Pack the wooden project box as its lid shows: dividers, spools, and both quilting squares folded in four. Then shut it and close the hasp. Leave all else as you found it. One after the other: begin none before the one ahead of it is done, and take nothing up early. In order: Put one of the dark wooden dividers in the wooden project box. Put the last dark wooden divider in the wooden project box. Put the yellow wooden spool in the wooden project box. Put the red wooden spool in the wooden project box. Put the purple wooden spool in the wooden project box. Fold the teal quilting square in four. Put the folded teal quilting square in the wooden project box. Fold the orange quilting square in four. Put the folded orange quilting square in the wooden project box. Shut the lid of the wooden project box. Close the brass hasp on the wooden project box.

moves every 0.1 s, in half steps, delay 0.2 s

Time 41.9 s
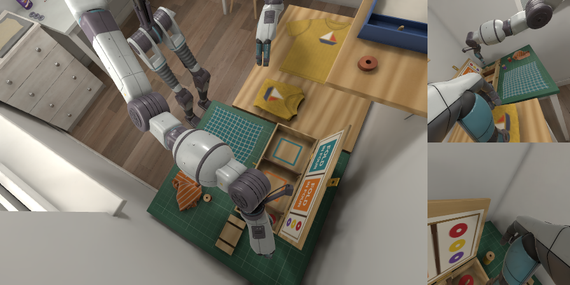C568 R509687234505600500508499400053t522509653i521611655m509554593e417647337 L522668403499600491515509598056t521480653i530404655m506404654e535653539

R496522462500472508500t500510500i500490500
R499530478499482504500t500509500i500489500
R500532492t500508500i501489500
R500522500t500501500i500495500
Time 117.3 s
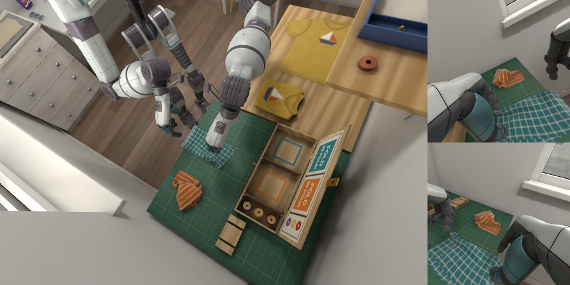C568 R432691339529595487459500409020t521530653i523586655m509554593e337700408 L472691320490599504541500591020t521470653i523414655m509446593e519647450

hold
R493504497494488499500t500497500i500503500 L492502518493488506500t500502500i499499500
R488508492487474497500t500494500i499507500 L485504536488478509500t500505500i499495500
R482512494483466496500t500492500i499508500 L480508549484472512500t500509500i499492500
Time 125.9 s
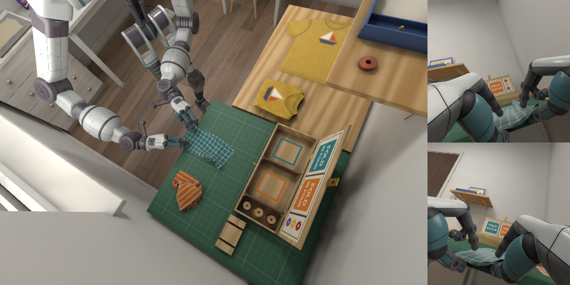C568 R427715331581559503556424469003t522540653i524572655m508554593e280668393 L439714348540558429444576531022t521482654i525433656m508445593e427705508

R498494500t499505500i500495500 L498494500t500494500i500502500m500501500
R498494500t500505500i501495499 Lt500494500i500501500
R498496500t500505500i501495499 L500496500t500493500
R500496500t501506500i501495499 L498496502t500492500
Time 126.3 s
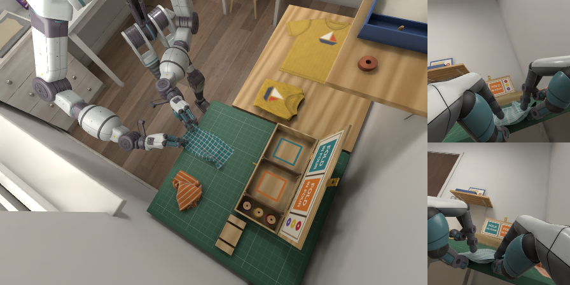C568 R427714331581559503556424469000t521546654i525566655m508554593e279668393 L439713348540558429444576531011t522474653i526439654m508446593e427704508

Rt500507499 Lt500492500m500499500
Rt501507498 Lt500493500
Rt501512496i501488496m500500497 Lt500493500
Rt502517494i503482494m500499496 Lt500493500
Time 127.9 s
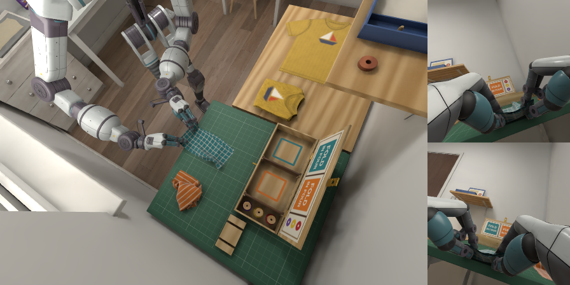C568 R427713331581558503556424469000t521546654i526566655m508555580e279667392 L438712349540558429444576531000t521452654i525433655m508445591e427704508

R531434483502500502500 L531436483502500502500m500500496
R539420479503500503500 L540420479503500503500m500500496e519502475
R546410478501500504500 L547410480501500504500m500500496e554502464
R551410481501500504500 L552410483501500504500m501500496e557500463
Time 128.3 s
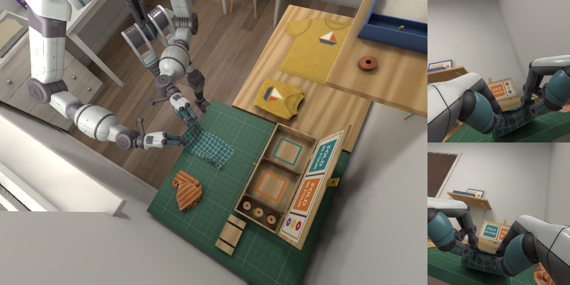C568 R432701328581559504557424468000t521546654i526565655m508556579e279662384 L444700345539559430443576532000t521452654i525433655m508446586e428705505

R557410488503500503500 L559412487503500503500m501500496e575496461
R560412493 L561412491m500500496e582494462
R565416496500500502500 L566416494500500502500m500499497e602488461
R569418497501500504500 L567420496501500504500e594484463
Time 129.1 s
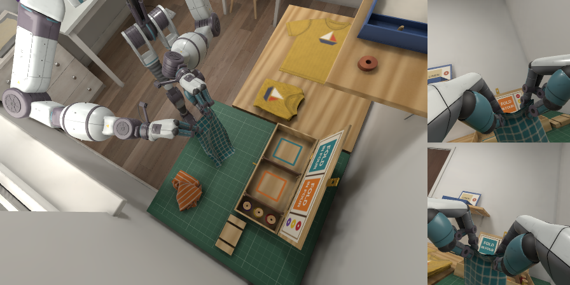C568 R458667324578563505561428466000t521546654i526566655m508556579e290642354 L469666342537563431439572534000t521452654i525433655m509444579e462700490

R562442501 L561444499502500502500e571474477
R571440499500500502500e560464448 L573442498e566472482
R584446502 L584446500500502502500e561472489
R595454504 L597456502e564472501
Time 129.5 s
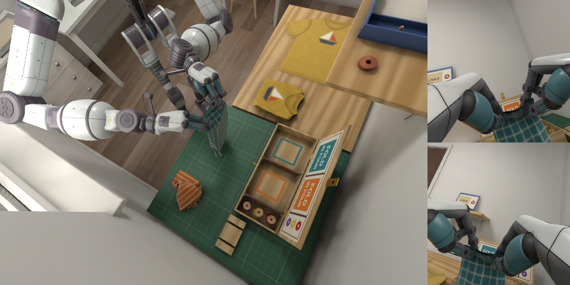C568 R471653324577564505561429465000t521546654i526566655m508556579e301632342 L483653341536564432439571534000t521452654i525433655m509444579e478694484

R599464503 L601466503500500502500e565470506
R597472504 L598472501e562468511
R591478503 L593478502e556470514
R570482503 L572484503
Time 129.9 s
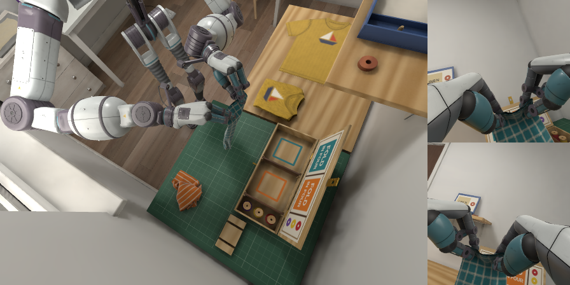C568 R492646324577564506562429465000t521546654i526566655m508556579e320630333 L503645341535564432438571535000t521452654i525433655m509444579e491688485

R547488502 L547488502
R522492499 L525490501
R506498501
hold
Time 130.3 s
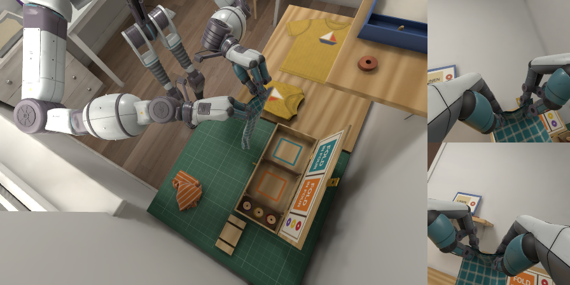C568 R503643325577564506562429465000t521546654i526566655m508556579e332630330 L515642342535564432438571535000t521452654i525433655m509444579e498684487

hold
hold
hold
hold
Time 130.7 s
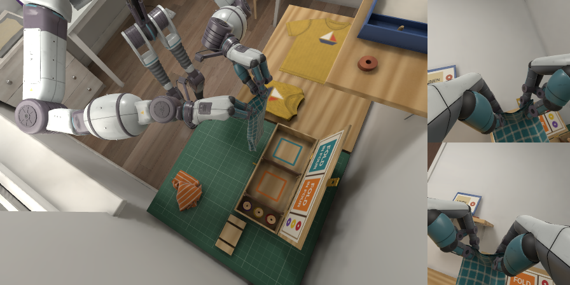C568 R503643325577564506561429465000t521546654i526566655m508556579e332630330 L515642342535564432438571535000t521452654i525433655m509444579e498684487

hold
hold
hold
hold
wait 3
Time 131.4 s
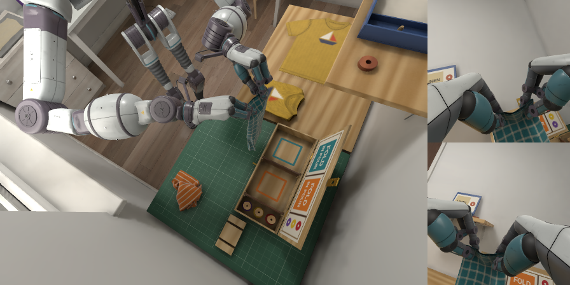C568 R503643325577564506561429465000t521546654i526566655m508556579e332630330 L515642342535564432438571535000t521452654i525433655m509444579e498685487

hold
hold
hold
hold
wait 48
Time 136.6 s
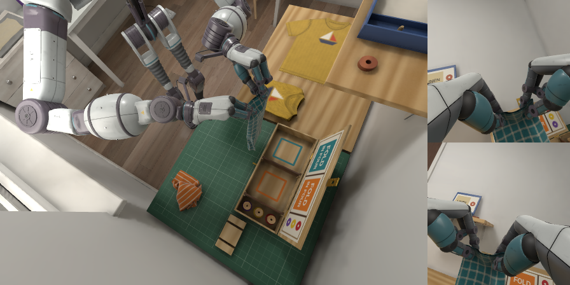C568 R503643325577564506561429465000t521546654i526565655m508556579e332630330 L515642342535564432438571535000t521452654i525433655m509444579e498685487

hold
R525498491494500493500 L523500493496500491500
R550496483490500482500 L550498483490500482500
R575500476486500474500 L574502474486500474500e518492517
R587502469485500470500 L587502467484502473500e519490510
R588510464487500476500 L587510465487502478500e513492501
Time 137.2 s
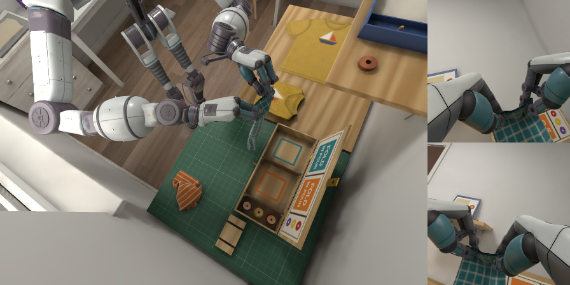C568 R512642321583556502554421470000t521546654i526565655m508556579e340642335 L524641339542556429447579530000t521452654i525433655m509444579e500683489

R582520464493502485500 L580520464491502486500e508492490
R578522463i502483494 L576524463e508490482
R576530465499502496500 L576528463e507488476
R576532463 L576532463e506488472
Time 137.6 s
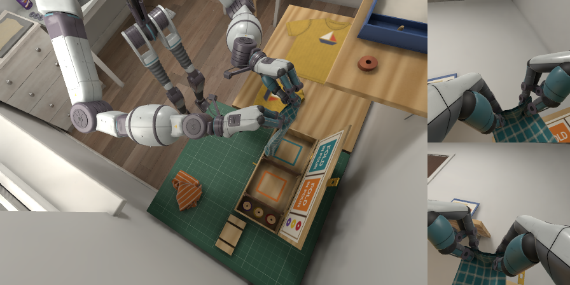C568 R530645313589546499545414475000t521546654i525565655m508556579e361655342 L541644331548546425456586525000t521452654i525433655m509444579e503681487

R574532465 L574534464e505490468
R563536470 L561536468e500494471
R547542480500502502500 L542542479e495498478
R515542493504502509500 L513542493504500507500
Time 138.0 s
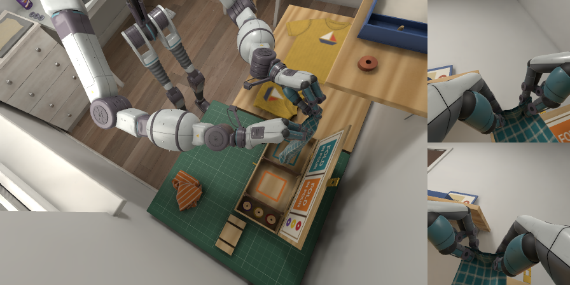C568 R545652306589545499544413476000t521546654i525565655m508556579e378656346 L557651323547546425456586525000t521452654i525433655m509444579e504679481

R487542505510500516500 L487544505510500518500
R468542511514500526500 L470542513514500526500
R465538516517500531500 L464538514517498531500
R465536516518500535500 L467536515519498533500
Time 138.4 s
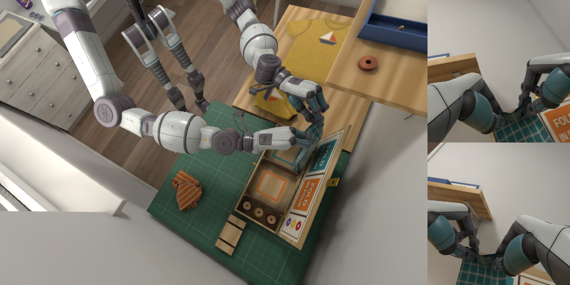C568 R544662306584555502553420470000t521546654i525565655m508556579e377651342 L556661323542555428447580530000t521452654i525433655m509444579e504679482

R465542516518500537500 L466540513520500535500e526482509
R464542512518500537500 L467540515520502535500
R464540512518498537500 L467538515522502534500
R464538512518498537500 L465536516521500532500
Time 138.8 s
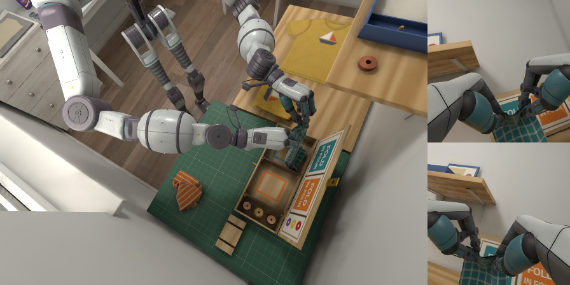C568 R537671310569572510569440460000t521546654i525566655m508556579e371628329 L548670327527572436430560539000t521452654i525433655m509444579e508676484

R466538512518498537500 L468536513519500533500
R469544509518498537500 L473542510520500535500
R482546502518498535500 L484546503519500533500e511488483
R507548486512500528500 L508550490516500525500
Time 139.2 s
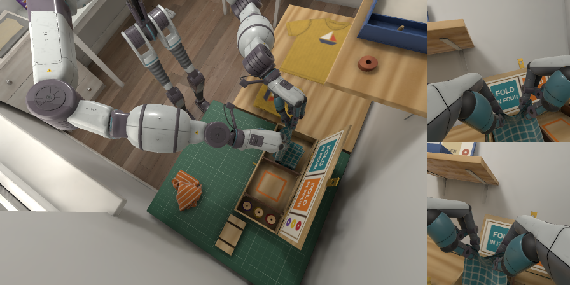C568 R528680313550584522581464454000t521546654i525566655m508556579e377599323 L540679330508584447418536545000t521451654i525433655m509444579e509675483

R533550472507500521500 L534554476510500518500
R549550471503498514500 L546552467506500511500
R553548470 L549554469503500503500
R545554474497500497500 L545552472497500495500
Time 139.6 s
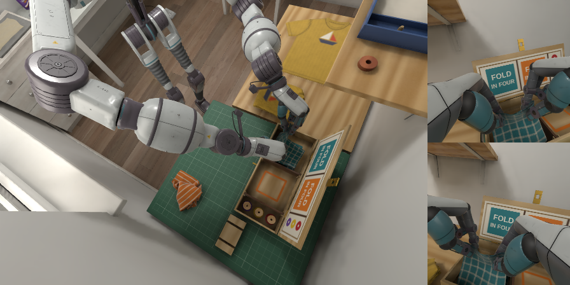C568 R532691309537588528585479452000t521546654i525566655m508556579e399586329 L544690326495589454414520548000t521451654i525433655m509444579e511672477

R540556477494502491500 L537554474494500489500
R529554481494502489500 L528550480493500487500e488506490
R524548487494500489500 L521546485494500489500e489506494
R517544492494500491500 L517540492494500491500
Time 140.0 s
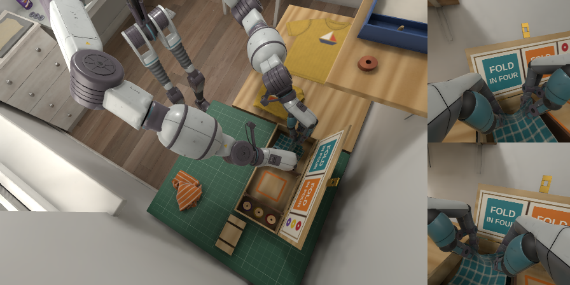C568 R541702303540588526585475453000t520546654i525565655m508556579e408601334 L553702321499588452416525548000t521451654i525433655m509444579e509672473

R512540497494502493500 L509538496494500493500
R506522499497502495500 L506520499
hold
hold
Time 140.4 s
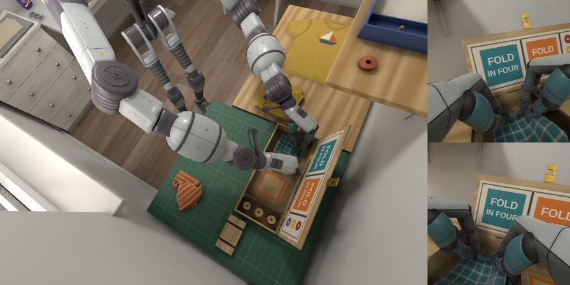C568 R544709302544587523583470453000t520546654i525565655m508556579e409613337 L555709319503586450417530547000t521451654i525433655m509444579e506674472

L498502500
hold
hold
hold
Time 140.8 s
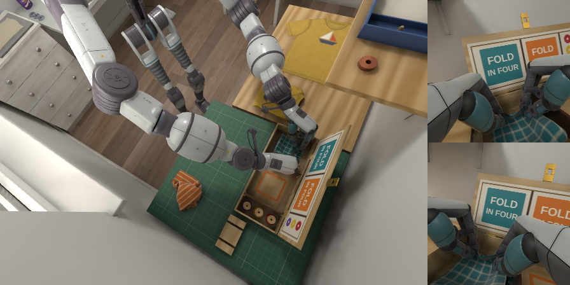C568 R544709302545586523583469453000t520546654i525565655m508556579e408613337 L555709319503586449417531547000t521451654i525433655m509444579e506674472

hold
hold
hold
hold
hold
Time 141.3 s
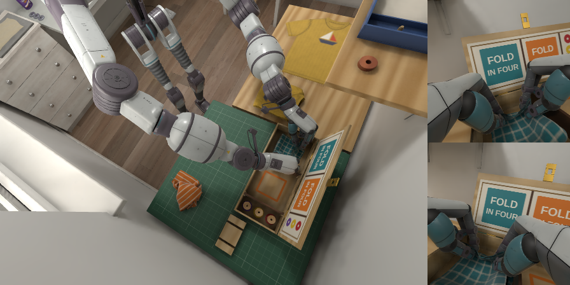C568 R543709302545586523583469453000t520546654i525565655m508556579e408613337 L555709319503586449417531547000t521451654i525433655m509444579e506674472

hold
hold
hold
hold
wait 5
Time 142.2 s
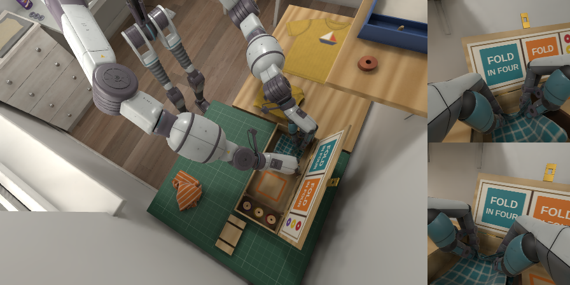C568 R544709302545586523583469453000t520546654i525565655m508556579e408613337 L555709319503586449417531547000t521451654i525433655m509444579e506674472

hold
hold
hold
hold
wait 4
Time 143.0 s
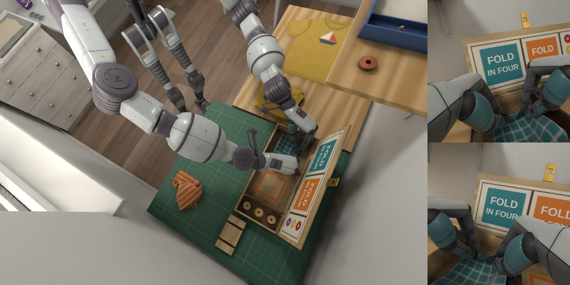C568 R544709302545586523583469453000t520546654i525565655m508556579e408613337 L555709319503586449417531547000t521451654i525433655m509444579e506674472

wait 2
Rt502518494i503484494 Lt502485495i502515495
Rt502509496i501494497m500499504 Lt502494497i501506497m500501505
Rt501497498i499508500m500500507 L502500500t501506499i499493499m500501511
Rt501492499i498512500m500498511 Lt501511500i498485501m500499510
Rt501491499i498519500m500499510 Lt500513500i498486500m500499508
Ri499511500 Lt500508500i499493500m500500503
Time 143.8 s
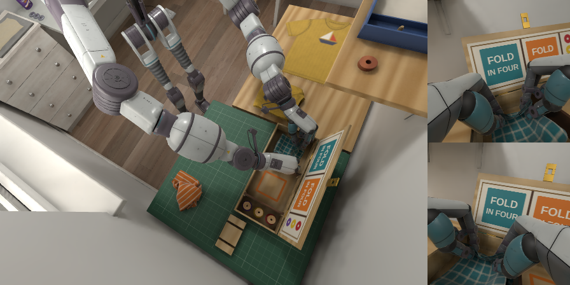C568 R544709302545586523583469453000t521545653i525567655m508556584e408613337 L555709319503586449417531547000t521454653i524431654m509446587e506674472

Rt500497500 Lm500500502
Ri500499500 Lm500501501
Rt500500501
Lt500500501
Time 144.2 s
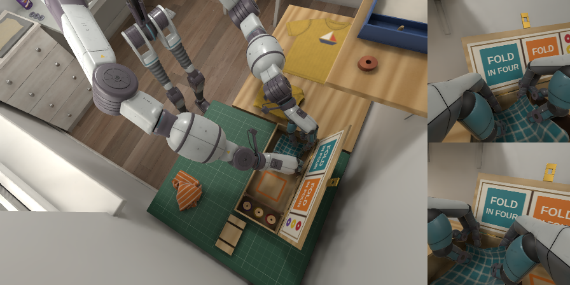C568 R544709302545586523583469453011t522536653i523580655m508554593e408613337 L555709319503586449417531547011t521464653i523420655m509446593e506674472

L500498500
R500498500 Lt500499500
R498490500 L498490500
R496470501 L497472503
R493448504 L491450508502502498500
R488434509498500502500 L480432523502506498500e527486529
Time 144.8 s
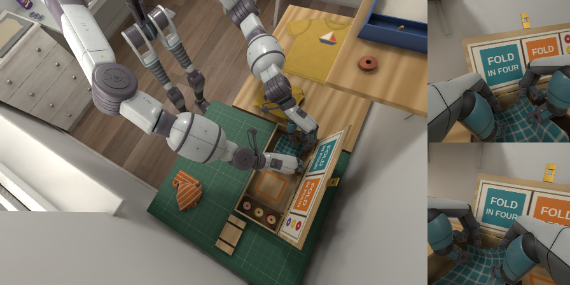C568 R543708302545586523583469453010t522536654i523580655m508554593e407611336 L555707319503586449417531547010t521463653i523420655m509446593e507674472

R481436514495500507500 L466434540503514497500e535486550
R478446521494502511500 L453446559505520497500e540486571
R475460526495502513500 L443458570505526497500e543484583
R474464524495502515500 L442462574505528495500e543478587
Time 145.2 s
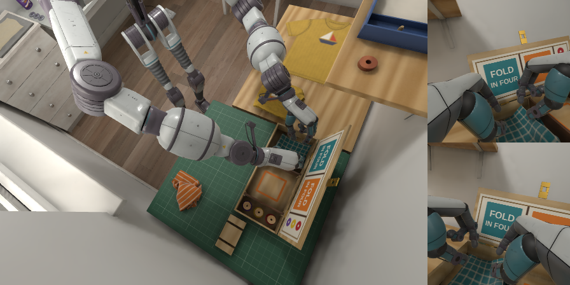C568 R540695304543588521583470453010t522536654i523580655m508554593e401597331 L550694325502587451421532552010t521463653i523420655m509446593e513672482

R474462522493502516500 L442462574505528495500e543472585
R474460522493502514500 L442462574507528496500e544464580
R473466524493502514500 L440464574507528496500e543460577
R473464524495502515500 L440462572507528496500
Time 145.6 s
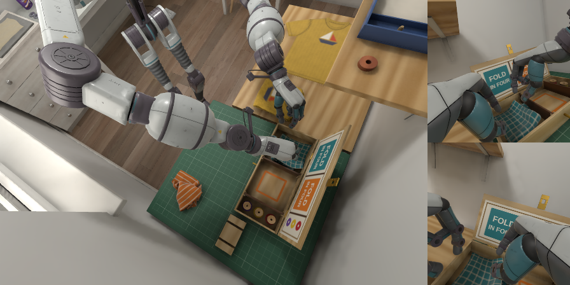C568 R535687309534593516585476453010t522536654i523580655m508554593e400580329 L538685341498589454434534567010t521463653i523420655m509446593e521667500

R474464524495502515500 L442462572506528499500
R478464521493502514500 L447464569506526499500
R480474519495502513500e529422531 L455472559506522499500
R486478513496502509500e527436529 L468480540506518499500
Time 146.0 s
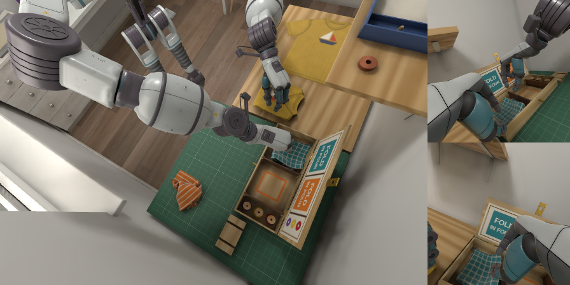C568 R529680314526596511586482452010t522536654i523580655m508554593e402563332 L525678356493591458449533580010t521463653i523420655m509446593e528658514

R491486506497500507500e519458520 L481488525504512499500
Re511478512 L490496510
R498502498500500502500
L500498498
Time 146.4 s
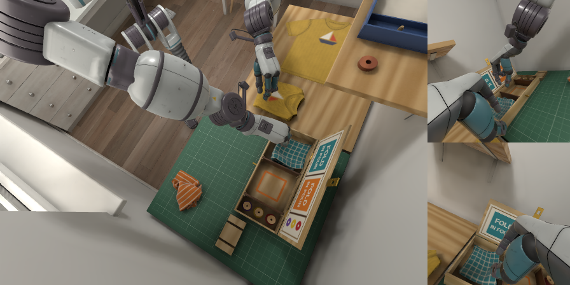C568 R526676316521597508586486452010t522536654i523580655m508554593e405555336 L519674364491592462458531585010t521463653i523420655m509446593e531654520

R502498502
hold
hold
R502500502
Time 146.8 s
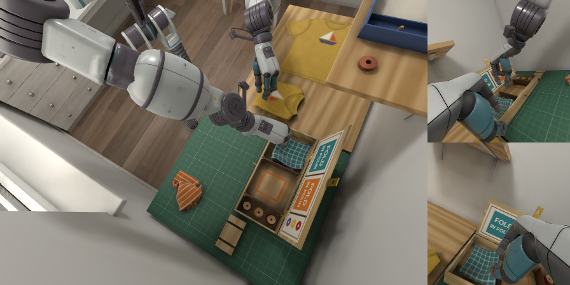C568 R526676316521598508586486452010t522536654i523580655m508554593e405555336 L519674364490592462459531586010t521463653i523420655m509446593e532654520

L500500500
hold
R500498500 L498500502
hold
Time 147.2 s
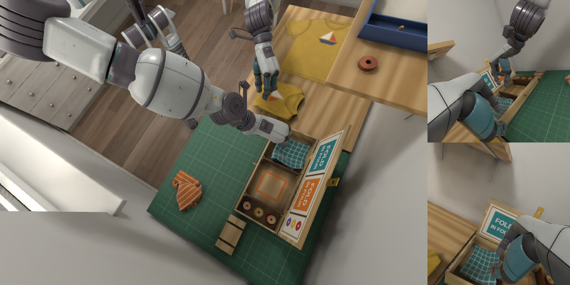C568 R526676316520598508586486452010t522536654i523580655m508554593e406555336 L519674364490592462459531586010t521463653i523420655m509446593e532654520

hold
Re495504497
Re485516489
Re478524482
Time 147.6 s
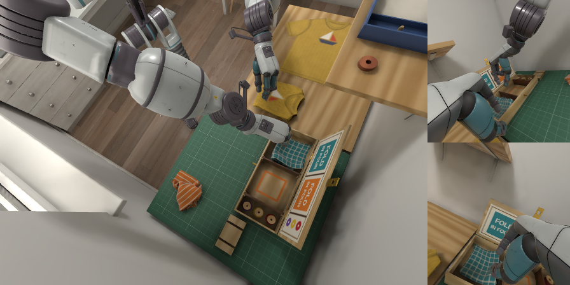C568 R526676316520598508586486452010t522536654i523580655m508554593e405555336 L519674364490592462458531586010t521463653i523420655m509446593e531654520

Re473530479
R498502500e470536476
Re468540476
Re464548475
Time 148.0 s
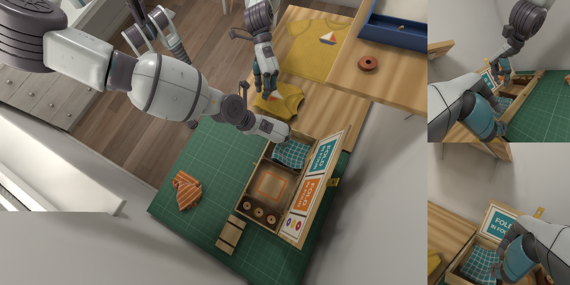C568 R526676316520598508586486452010t522536654i523580655m508554593e400560332 L519674364490592462459531586010t521463653i523420655m509446593e531654520

R502498500e462554476
Re462562476
R500502502e460568478
Re461572480
